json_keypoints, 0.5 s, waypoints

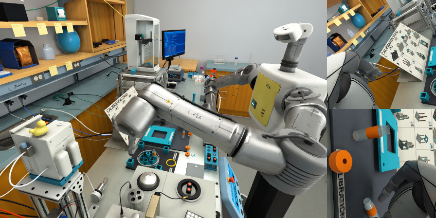R 481 -278 39, 24 -61 -75, 93 38 -1, 17, tips 15 27 134, 17 74 136, 7 47 80, -11 43 71. L 725 335 352, 13 -23 -96, -50 83 -26, 104, tips 9 10 133, 25 -112 135, 6 -113 135, -11 -113 131. Base. Camera 577 830 731, 4 -89 -46, -100 -6 3
{"right": {"points": [452.3, -204.9, 129.0, 464.0, -285.5, 38.9, 498.1, -271.5, 38.4], "thumb": [14.7, 27.3, 134.2], "index": [16.5, 73.8, 135.6], "middle": [6.8, 46.9, 79.8], "ring": [-10.7, 43.4, 70.9]}, "left": {"points": [709.3, 362.2, 467.3, 694.4, 386.0, 335.3, 755.7, 283.6, 367.9], "thumb": [8.8, 10.0, 133.1], "index": [24.9, -112.4, 134.9], "middle": [6.5, -112.7, 135.3], "ring": [-11.4, -113.2, 131.3]}, "base": [0.0, 0.0, 0.000]}

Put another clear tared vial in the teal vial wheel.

{"right": {"points": [450.8, -207.0, 116.0, 464.3, -285.5, 24.4, 498.0, -271.2, 24.5], "thumb": [14.7, 28.0, 134.2], "index": [16.5, 73.2, 135.6], "middle": [6.8, 47.1, 80.0], "ring": [-10.8, 43.4, 70.6]}, "left": {"points": [709.9, 362.3, 466.9, 695.0, 386.2, 334.9, 756.3, 283.8, 367.4], "thumb": [8.8, 9.9, 133.1], "index": [24.9, -112.5, 134.8], "middle": [6.4, -112.6, 135.3]}, "base": [0.0, -0.2, 0.000]}
